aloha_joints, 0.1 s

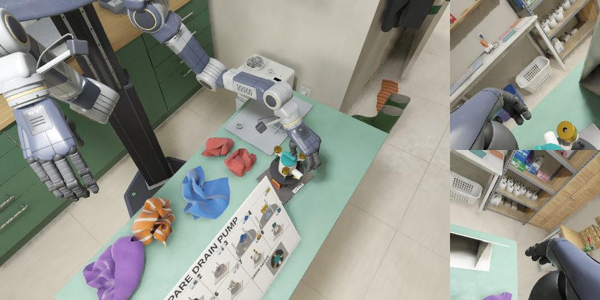R joints -38 82 23 82 -44 -116 -9, 544 -59 527, 0 0 -100, 100 0 0, 96, tips 15 -12 123, 21 106 124, 4 106 125, -13 107 122, -28 104 102. L joints 59 35 -38 75 27 -58 -9, 566 472 158, 13 4 -99, -96 -24 -14, 46, tips 11 -14 124, 23 -75 126, 6 -75 125, -10 -40 66, -22 -39 60. Torso joints 763. Base. Camera 929 82 966, -54 20 -82, 44 90 -7
[1.023, 0.604, -0.661, 1.302, 0.467, -1.007, -0.153, 0.48, 0.011, -0.014, 0.124, 0.023, -0.075, 0.126, 0.006, -0.075, 0.125, -0.010, -0.040, 0.066, -0.022, -0.039, 0.060, -0.666, 1.438, 0.401, 1.424, -0.771, -2.022, -0.156, 1.00, 0.015, -0.012, 0.123, 0.021, 0.106, 0.124, 0.004, 0.106, 0.125, -0.013, 0.107, 0.122, -0.028, 0.104, 0.102, 0.763, 0.000, 0.000, 0.000]

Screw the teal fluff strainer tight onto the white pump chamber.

[0.979, 0.562, -0.659, 1.359, 0.338, -1.017, 0.006, 0.42, 0.013, -0.021, 0.124, 0.023, -0.075, 0.126, 0.006, -0.074, 0.125, -0.010, -0.041, 0.066, -0.021, -0.039, 0.060, -0.664, 1.438, 0.402, 1.427, -0.771, -2.023, -0.159, 1.00, 0.015, -0.012, 0.123, 0.021, 0.106, 0.124, 0.004, 0.106, 0.125, -0.013, 0.107, 0.122, -0.028, 0.104, 0.102, 0.763, 0.000, 0.000, 0.000]
